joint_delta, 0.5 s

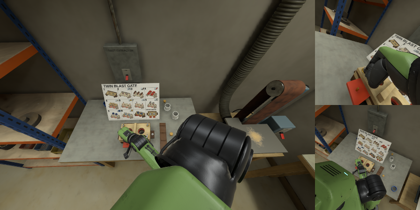R joints -17 -8 112 -39 -2, 451 -110 90, 34 8 -94, 94 -5 33, 0, tips 21 44 80, 17 48 125, 6 43 75, -10 40 66. Torso joints 890. Base. Head -49 52. Camera 100 -58 778, 41 -47 -78, -75 -66 0

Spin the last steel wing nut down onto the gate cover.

R526480476497485500t501501501i500498499m500500500r500500500 B500500500
